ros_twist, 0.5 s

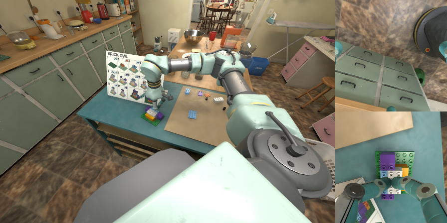R 478 -211 972, 0 0 -100, 11 99 0, 71, tips 0 -8 147, 8 4 147, -98 57 126. L 358 429 1095, 0 0 -100, 0 -100 0, 142, tips 0 82 147, 71 -41 147, -71 -41 147. Base. Head -32 50. Camera 91 -39 1434, 54 -34 -77, -53 -85 0

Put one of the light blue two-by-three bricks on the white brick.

right_twist: {linear: {x: -0.021, y: -0.044, z: 0.000}, angular: {x: 0.00, y: 0.00, z: -0.09}}
right_gripper: {position: 0.070}
right_thumb: {thumb_x: 0.000, thumb_y: 0.000, thumb_z: 0.000}
right_index: {index_x: 0.000, index_y: 0.000, index_z: 0.000}
right_middle: {middle_x: 0.000, middle_y: 0.000, middle_z: 0.000}
left_twist: {linear: {x: 0.000, y: 0.000, z: 0.000}, angular: {x: 0.00, y: 0.00, z: 0.00}}
left_gripper: {position: 0.142}
left_thumb: {thumb_x: 0.000, thumb_y: 0.000, thumb_z: 0.000}
left_index: {index_x: 0.000, index_y: 0.000, index_z: 0.000}
left_middle: {middle_x: 0.000, middle_y: 0.000, middle_z: 0.000}
cmd_vel: {linear: {x: 0.000, y: 0.000}, angular: {z: 0.107}}
head: {pan: 0.00, tilt: 0.00}
